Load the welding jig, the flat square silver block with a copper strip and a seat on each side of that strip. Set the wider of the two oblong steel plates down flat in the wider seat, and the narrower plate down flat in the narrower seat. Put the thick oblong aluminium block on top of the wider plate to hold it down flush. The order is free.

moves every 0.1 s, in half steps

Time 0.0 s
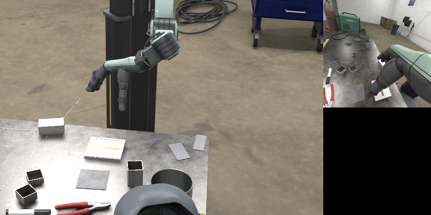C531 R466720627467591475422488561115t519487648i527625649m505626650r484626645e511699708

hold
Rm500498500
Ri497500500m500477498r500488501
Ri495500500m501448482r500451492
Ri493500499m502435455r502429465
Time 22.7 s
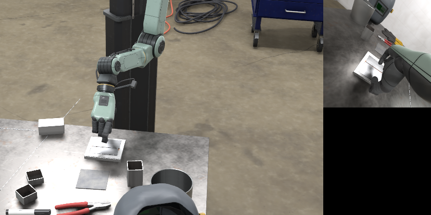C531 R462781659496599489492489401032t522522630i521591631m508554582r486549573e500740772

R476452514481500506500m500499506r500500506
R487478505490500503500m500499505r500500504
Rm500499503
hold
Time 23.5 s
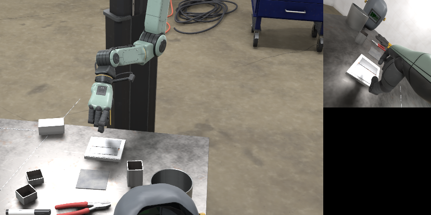C531 R459775661493598480493480402032t522521632i522593635m508552592r486548579e502741776

R500500500t501472517i506531514m499549555
Rt499471509i507522507m501564546
Rt499482502i507509502m502553522
Rt498493500i504501501m502528503
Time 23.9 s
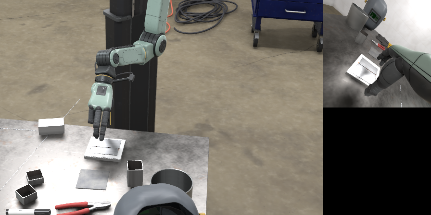C531 R459775661493598480493480402103t522492649i528623649m507604650r486548579e502741776

Rt498498499i502502499m501514499
Ri501503499
Rm500505500
R495492503t500505501i501499499m500493500
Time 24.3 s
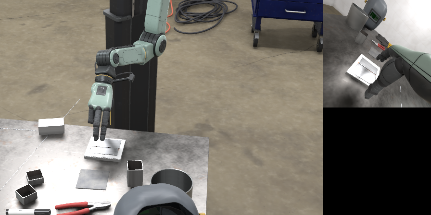C531 R459775661493598480493480402115t519487647i531623650m508625650r486548579e502741776

R483478507497498502500t500508501i500494500m500488500
R467470514494496506500t500511501i500490500m500488500
R447468524494494510500t500510501i500492499m500496500
R430472531492492514500i500499499m500497500
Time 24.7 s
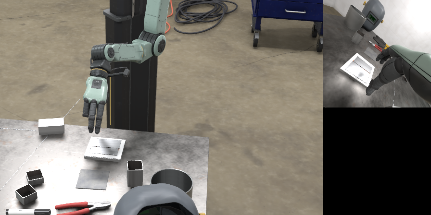C531 R452769664489597476496476403096t520498650i531613650m508613650r486548579e500741777

R420482534491490517500t500504499i500499499m500498500
R415494537496490516500t500493499i500499500m500497500
R414500535500490516500t500500501i500494500m500495500r500500498
R413502534503490517500t500501499i500499500m500499500r500500501
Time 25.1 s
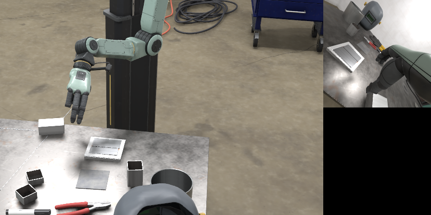C531 R433767672480594471508472404094t519497650i531611650m508610650r486548579e496740777

R413502534504490516500t500504499i500499500m500499500r501500500
R418504533505492513500t500506499i500498500m500499500r500500498
R424510532504492511500t500498499i500501500m500501500r500500501
R441520525505494509500t499500500i500501500r500500501
